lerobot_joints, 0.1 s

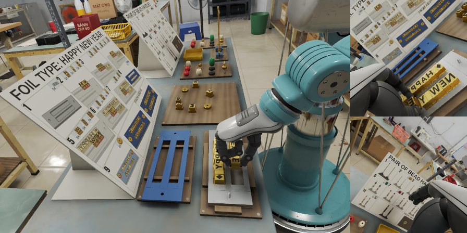R joints 41 8 -35 118 8 -114 38, 464 -89 320, 0 0 -100, 100 0 0, 96, tips 15 -12 123, 21 106 124, 4 106 125. L joints -37 19 34 106 -137 43 167, 216 499 39, 0 0 -100, -96 -28 0, 6, tips 15 -33 124, 16 -62 125, 7 -45 64. Torso joints 426. Base. Camera 170 821 379, 38 -73 -56, -92 -38 -13
{"right_j1.pos": 41.5, "right_j2.pos": 7.9, "right_j3.pos": -34.9, "right_j4.pos": 117.7, "right_j5.pos": 8.1, "right_j6.pos": -114.3, "right_j7.pos": 38.3, "right_grip.pos": 100, "right_thumb_x.pos": 15.0, "right_thumb_y.pos": -11.9, "right_thumb_z.pos": 123.1, "right_index_x.pos": 21.2, "right_index_y.pos": 105.6, "right_index_z.pos": 124.3, "right_middle_x.pos": 4.0, "right_middle_y.pos": 106.2, "right_middle_z.pos": 125.3, "left_j1.pos": -37.3, "left_j2.pos": 18.6, "left_j3.pos": 34.2, "left_j4.pos": 105.8, "left_j5.pos": -136.7, "left_j6.pos": 42.8, "left_j7.pos": 166.7, "left_grip.pos": 6, "left_thumb_x.pos": 15.4, "left_thumb_y.pos": -32.9, "left_thumb_z.pos": 124.2, "left_index_x.pos": 15.7, "left_index_y.pos": -62.0, "left_index_z.pos": 124.9, "left_middle_x.pos": 6.8, "left_middle_y.pos": -45.0, "left_middle_z.pos": 64.3, "t1.pos": 426.0, "forward.pos": 0.0, "left.pos": 0.0, "turn_left.pos": 0.0}

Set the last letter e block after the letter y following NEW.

{"right_j1.pos": 41.4, "right_j2.pos": 7.9, "right_j3.pos": -34.9, "right_j4.pos": 117.7, "right_j5.pos": 8.1, "right_j6.pos": -114.2, "right_j7.pos": 38.3, "right_grip.pos": 100, "right_thumb_x.pos": 15.0, "right_thumb_y.pos": -11.9, "right_thumb_z.pos": 123.1, "right_index_x.pos": 21.2, "right_index_y.pos": 105.6, "right_index_z.pos": 124.3, "right_middle_x.pos": 4.0, "right_middle_y.pos": 106.1, "right_middle_z.pos": 125.3, "left_j1.pos": -36.3, "left_j2.pos": 17.1, "left_j3.pos": 35.1, "left_j4.pos": 105.2, "left_j5.pos": -136.5, "left_j6.pos": 43.6, "left_j7.pos": 164.4, "left_grip.pos": 0, "left_thumb_x.pos": 16.2, "left_thumb_y.pos": -38.4, "left_thumb_z.pos": 123.0, "left_index_x.pos": 16.4, "left_index_y.pos": -56.7, "left_index_z.pos": 123.6, "left_middle_x.pos": 6.8, "left_middle_y.pos": -45.0, "left_middle_z.pos": 64.2, "t1.pos": 426.1, "forward.pos": -0.2, "left.pos": -0.1, "turn_left.pos": 0.0}
